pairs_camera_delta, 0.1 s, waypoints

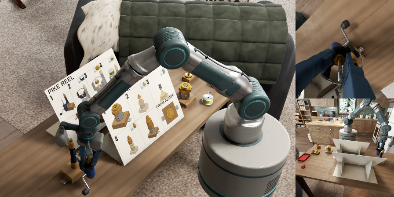R -243 240 1640, -14 74 66, -99 -17 -2, 24. Base. Camera 1410, 3 -75 -66

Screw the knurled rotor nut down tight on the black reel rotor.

position x=+2 y=-3 z=+3 rotation rx=-0.9 ry=+21.2 rz=+18.3 grip=-9
